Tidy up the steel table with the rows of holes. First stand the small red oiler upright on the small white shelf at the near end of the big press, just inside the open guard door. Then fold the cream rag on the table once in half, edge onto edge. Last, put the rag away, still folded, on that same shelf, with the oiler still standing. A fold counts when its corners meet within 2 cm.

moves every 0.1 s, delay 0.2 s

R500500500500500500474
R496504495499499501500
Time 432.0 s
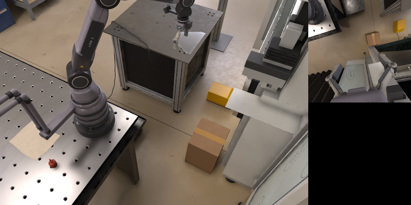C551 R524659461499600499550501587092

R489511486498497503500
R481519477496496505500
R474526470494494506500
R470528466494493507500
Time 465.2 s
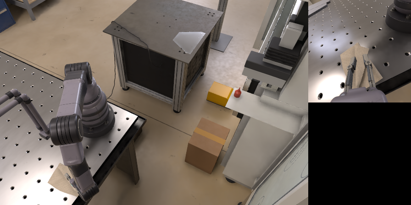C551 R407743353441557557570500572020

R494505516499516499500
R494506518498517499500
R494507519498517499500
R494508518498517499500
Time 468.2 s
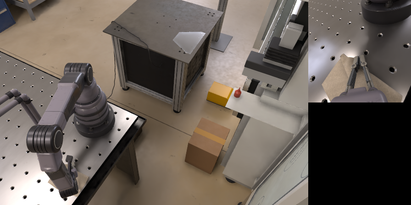C551 R402753367472562574594500535001

R488482488500483500500
R488487487500482500500
R487492487500481500500
R486495487500481501500
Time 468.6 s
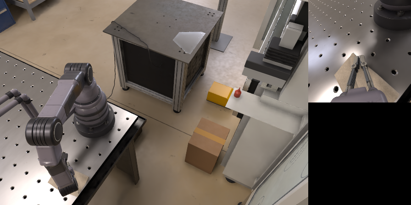C551 R397745362458562566584500554001

R487499487500481501500
R487502487500481500500
R486506488500482500500
R486509488500481500500
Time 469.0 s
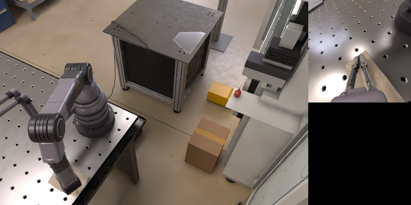C551 R391744356440562551565500576001

R487512489500481501500
R489515489500482500500
R491514492500488500500
R494511495500494500500
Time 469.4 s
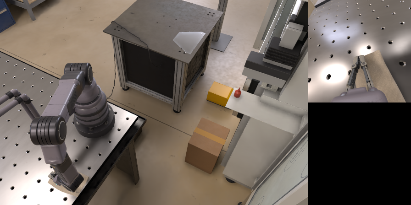C551 R386748351428561533542500591001

R497507497
hold
hold
hold
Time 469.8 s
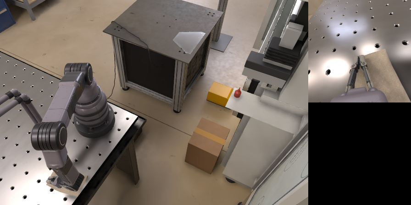C551 R383752349426562527534500594001

hold
hold
hold
hold
